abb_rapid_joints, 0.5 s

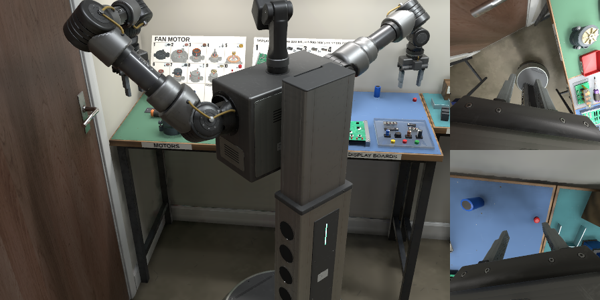R joints 11 110 -56 63 -58 37 89, 172 -842 79, 0 1 -100, -46 -89 -1, 69. L joints 150 35 -125 117 -73 44 -10, 428 280 303, 0 0 -100, 13 -99 0, 39. Torso joints 655. Base. Camera -976 905 962, 71 -49 -51, -59 -81 -4
T_ROB_R: MoveAbsJ [11.2,110.4,-55.5,63.2,-58.1,37.2,89.4], vmax, fine, tool0;
T_ROB_R: g_MoveTo 69.4;
T_ROB_L: MoveAbsJ [150.3,35.3,-124.8,116.6,-73.4,43.8,-9.9], vmax, fine, tool0;
T_ROB_L: g_MoveTo 39.1;
Set_torso [655.4];
Set_base [0.0,0.0,0.0];

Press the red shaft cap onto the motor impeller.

T_ROB_R: MoveAbsJ [4.5,105.4,-53.2,54.1,-56.1,39.9,86.4], vmax, fine, tool0;
T_ROB_L: MoveAbsJ [150.2,35.1,-124.8,116.5,-73.4,43.9,-9.9], vmax, fine, tool0;
